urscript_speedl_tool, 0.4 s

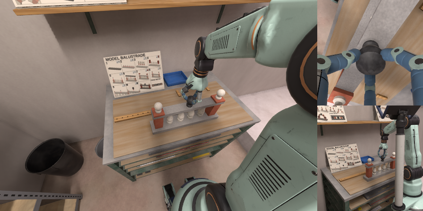R 171 416 396, 0 100 0, -25 0 97, 34, tips 0 -24 146, 22 13 146, -23 13 146. Base. Head -14 50. Camera 646, 0 77 64, 100 0 0

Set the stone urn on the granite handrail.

speedl(in_tool([0.000, 0.000, 0.003, 0.00, 0.00, 0.00]), a=5)
rq_move(195)
set_thumb([0.000, -0.020, 0.007])
set_index([0.027, 0.016, 0.010])
set_middle([-0.025, 0.019, 0.010])
set_base([0.000, 0.000, 0.000])
set_head([0.00, 0.00])
